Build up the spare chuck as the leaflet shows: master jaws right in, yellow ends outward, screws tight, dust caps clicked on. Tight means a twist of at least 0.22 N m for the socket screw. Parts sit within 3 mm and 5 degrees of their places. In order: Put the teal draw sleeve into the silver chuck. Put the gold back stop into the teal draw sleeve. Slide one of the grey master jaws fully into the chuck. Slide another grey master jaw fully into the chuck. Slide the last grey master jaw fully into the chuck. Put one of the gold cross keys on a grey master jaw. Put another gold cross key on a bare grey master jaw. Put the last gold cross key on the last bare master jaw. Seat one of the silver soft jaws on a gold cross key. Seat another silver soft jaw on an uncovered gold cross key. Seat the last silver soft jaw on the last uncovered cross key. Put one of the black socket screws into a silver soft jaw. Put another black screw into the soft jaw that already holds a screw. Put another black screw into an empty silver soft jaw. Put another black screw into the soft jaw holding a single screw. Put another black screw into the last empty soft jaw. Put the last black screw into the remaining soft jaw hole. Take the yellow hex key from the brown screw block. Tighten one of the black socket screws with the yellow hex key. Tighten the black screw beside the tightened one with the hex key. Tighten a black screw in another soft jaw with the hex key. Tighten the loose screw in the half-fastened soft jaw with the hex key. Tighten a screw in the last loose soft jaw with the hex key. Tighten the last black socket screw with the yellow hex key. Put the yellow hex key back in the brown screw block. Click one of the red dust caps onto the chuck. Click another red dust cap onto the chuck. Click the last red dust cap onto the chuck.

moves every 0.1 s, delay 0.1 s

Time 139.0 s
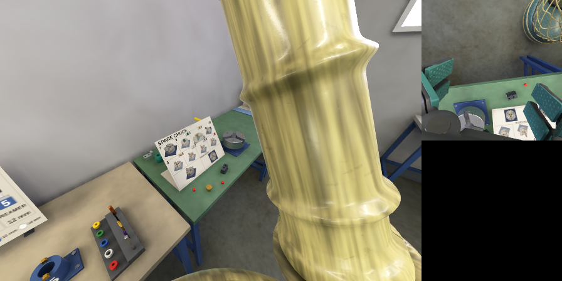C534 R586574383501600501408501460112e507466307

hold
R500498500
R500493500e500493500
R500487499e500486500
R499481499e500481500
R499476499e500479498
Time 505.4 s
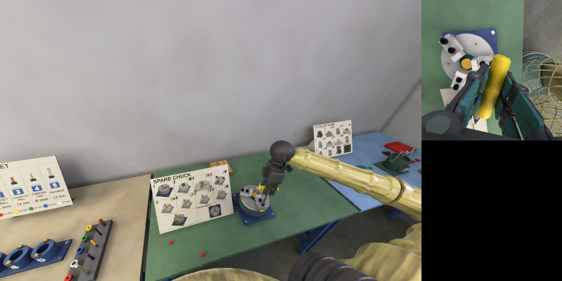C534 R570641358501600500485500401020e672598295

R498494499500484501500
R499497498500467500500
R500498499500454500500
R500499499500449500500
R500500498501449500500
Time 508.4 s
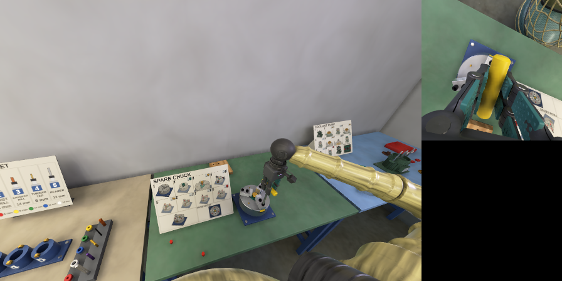C534 R570640358500600500410500456020e672595296

hold
hold
hold
R500500500
R500502500500501500500
R500503499
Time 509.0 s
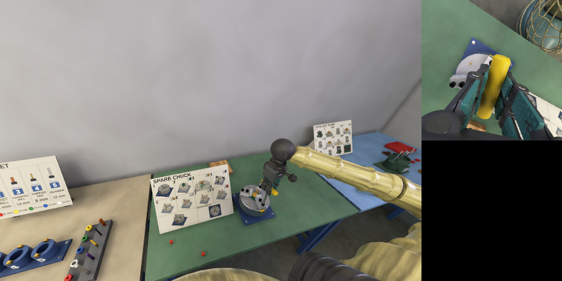C534 R571640358500600500412500453020e672595296

R500503499501501500500
R500502499501505500500
R499501500500513500500
R499500500499529500500
R500499500499543500500
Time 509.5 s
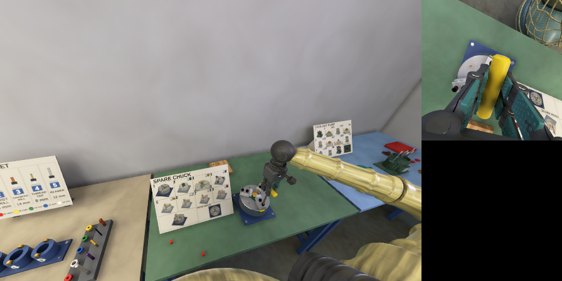C534 R571641358500600500406500467020e672596295

R500499499500550500500
R500499499500552500500
R500499499500552500500
R500499500500551500500
R500499499500551500500
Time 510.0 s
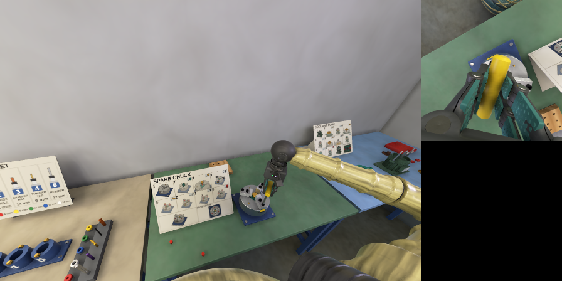C534 R571641358500600500418500557020e672597295

R500499499500552500500
R500499499500552500500
R499499499500552500500
R499499499500552499500
R499499499500552499500
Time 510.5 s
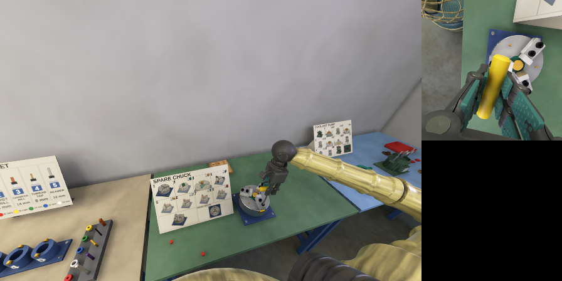C534 R571641358500600499500501600020e672597294

R499499499501552500500e499506498
R499499498501552500500
R499499499500552500500
R498500499500552499500
R498499500500551499500
